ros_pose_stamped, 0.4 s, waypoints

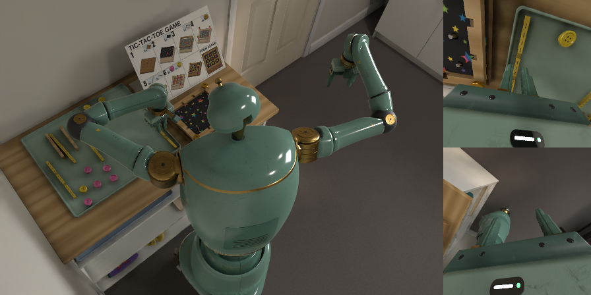R 405 -509 204, 0 0 -100, -17 -99 0, 75. L 431 218 54, 0 0 -100, -47 88 0, 17. Base. Camera -499 257 1386, 50 -17 -85, -23 -97 5
right_pose: {position: {x: 0.4048, y: -0.5095, z: 0.2036}, orientation: {x: -0.996, y: 0.085, z: -0.002, w: 0.000}}
right_gripper: {position: 0.0753}
left_pose: {position: {x: 0.4306, y: 0.2181, z: 0.0544}, orientation: {x: 0.242, y: -0.970, z: 0.000, w: 0.000}}
left_gripper: {position: 0.0173}
base: {forward: 0.0000, left: 0.0000, turn_left: 0.000}

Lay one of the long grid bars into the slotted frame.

right_pose: {position: {x: 0.4048, y: -0.5094, z: 0.2036}, orientation: {x: -0.996, y: 0.085, z: -0.002, w: 0.000}}
left_pose: {position: {x: 0.4390, y: 0.2235, z: 0.0303}, orientation: {x: 0.253, y: -0.967, z: 0.000, w: 0.001}}
base: {forward: 0.0000, left: 0.0001, turn_left: 0.000}
